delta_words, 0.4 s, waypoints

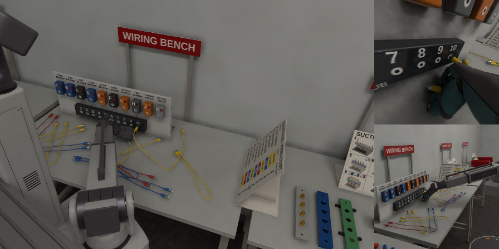R -295 1050 1309, -13 90 42, 95 0 30, 9, tips 18 28 104, 18 68 104, 6 36 87, -8 31 78, -18 32 70. Base. Camera 1047, 4 58 81, 100 -6 0

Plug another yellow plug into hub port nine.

R left 1 down 1 near 1 tipaway 0 close 8t500505500i501493500m500500500r500500500l501501500 B500500500
